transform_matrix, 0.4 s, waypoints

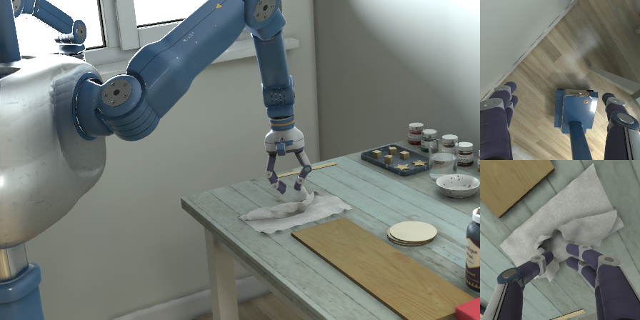R 516 -403 70, 1 -5 -100, -21 98 -6, 19, tips 0 -19 146, 12 17 146, -12 17 146. L 659 225 187, 0 0 -100, 0 -100 0, 126, tips 0 75 145, 12 -74 147, -12 -74 147. Camera -1117 -874 759, 88 32 -34, 31 -95 -8
right matrix: -0.977 -0.213 0.013 0.516 -0.213 0.975 -0.054 -0.403 -0.001 -0.056 -0.998 0.070; gripper: 0.019; thumb: 0.000 -0.019 0.146; index: 0.012 0.017 0.146; middle: -0.012 0.017 0.146
left matrix: 1.000 0.001 -0.002 0.659 0.001 -1.000 0.001 0.225 -0.002 -0.001 -1.000 0.187; gripper: 0.126; thumb: 0.000 0.075 0.145; index: 0.012 -0.074 0.147; middle: -0.012 -0.074 0.147

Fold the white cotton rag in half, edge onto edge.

right matrix: -0.978 -0.208 0.010 0.517 -0.208 0.978 -0.019 -0.400 -0.006 -0.021 -1.000 0.022; thumb: 0.000 -0.019 0.145; index: 0.012 0.018 0.146
left matrix: 1.000 0.001 -0.001 0.659 0.001 -1.000 0.002 0.225 -0.001 -0.002 -1.000 0.187
